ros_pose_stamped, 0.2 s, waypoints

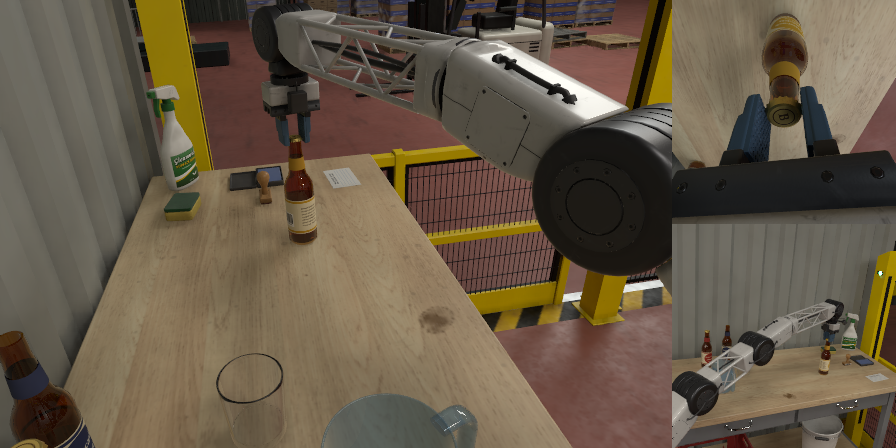R 1124 506 230, 1 1 -100, 24 -97 -1, 30. Camera 206 567 524, 87 -13 -47, -17 -98 -5
pose: {position: {x: 1.1242, y: 0.5060, z: 0.2304}, orientation: {x: -0.993, y: -0.120, z: -0.007, w: 0.005}}
gripper: {position: 0.0298}

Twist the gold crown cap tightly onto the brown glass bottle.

pose: {position: {x: 1.1244, y: 0.5060, z: 0.2044}, orientation: {x: -0.995, y: -0.102, z: 0.002, w: 0.002}}
gripper: {position: 0.0000}
